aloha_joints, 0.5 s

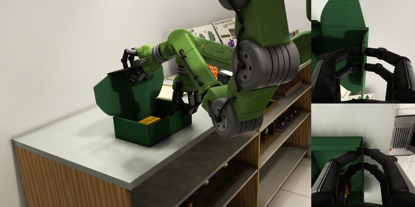R joints -15 -27 69 65 130 133 -32, 445 -103 858, 4 0 -100, -100 3 -4, 0, tips 18 -7 146, 18 6 146, -18 6 145, -18 -8 146. L joints -30 -16 37 104 130 75 5, 587 33 1041, 92 -2 -40, 40 -1 92, 0, tips 19 10 128, 18 -5 128, -18 -5 128, -18 10 129. Torso joints 717. Base. Camera -214 907 1297, 59 -75 -31, -80 -60 -7
[-0.519, -0.283, 0.646, 1.814, 2.267, 1.315, 0.080, 0.00, 0.019, 0.010, 0.128, 0.018, -0.005, 0.128, -0.018, -0.005, 0.128, -0.018, 0.010, 0.129, -0.264, -0.463, 1.207, 1.129, 2.275, 2.319, -0.561, 0.00, 0.018, -0.007, 0.146, 0.018, 0.006, 0.146, -0.018, 0.006, 0.145, -0.018, -0.008, 0.146, 0.717, 0.000, 0.000, 0.000]

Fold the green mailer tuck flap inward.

[-0.489, -0.151, 0.263, 1.675, 1.895, 0.609, 0.894, 0.00, 0.019, 0.005, 0.126, 0.018, 0.006, 0.120, -0.018, 0.005, 0.121, -0.018, -0.004, 0.122, -0.262, -0.459, 1.206, 1.124, 2.276, 2.320, -0.564, 0.00, 0.018, 0.008, 0.138, 0.018, -0.017, 0.133, -0.018, -0.016, 0.133, -0.018, 0.016, 0.133, 0.717, 0.000, 0.000, 0.000]
